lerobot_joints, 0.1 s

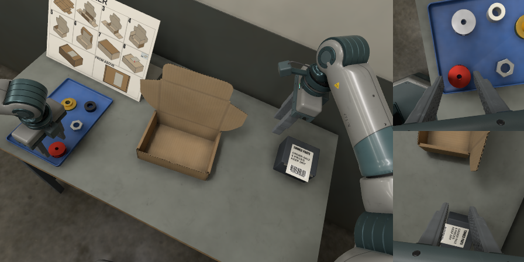R joints 96 46 -80 75 -87 103 -57, 693 -386 237, 0 5 -100, 100 -7 0, 39. L joints 90 45 -99 117 -98 89 -30, 538 244 56, 3 14 -99, 97 -23 0, 58. Torso joints 656. Camera 266 -156 806, 51 -2 -86, 20 -97 14
{"right_j1.pos": 95.9, "right_j2.pos": 46.4, "right_j3.pos": -79.5, "right_j4.pos": 74.9, "right_j5.pos": -87.4, "right_j6.pos": 103.5, "right_j7.pos": -56.6, "right_grip.pos": 31, "left_j1.pos": 89.7, "left_j2.pos": 44.7, "left_j3.pos": -98.9, "left_j4.pos": 117.3, "left_j5.pos": -98.5, "left_j6.pos": 89.1, "left_j7.pos": -29.9, "left_grip.pos": 45, "t1.pos": 655.9}

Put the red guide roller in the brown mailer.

{"right_j1.pos": 95.7, "right_j2.pos": 46.5, "right_j3.pos": -79.6, "right_j4.pos": 75.0, "right_j5.pos": -87.4, "right_j6.pos": 103.3, "right_j7.pos": -56.6, "right_grip.pos": 31, "left_j1.pos": 86.8, "left_j2.pos": 44.6, "left_j3.pos": -100.1, "left_j4.pos": 116.6, "left_j5.pos": -101.8, "left_j6.pos": 86.6, "left_j7.pos": -29.9, "left_grip.pos": 45, "t1.pos": 657.5}
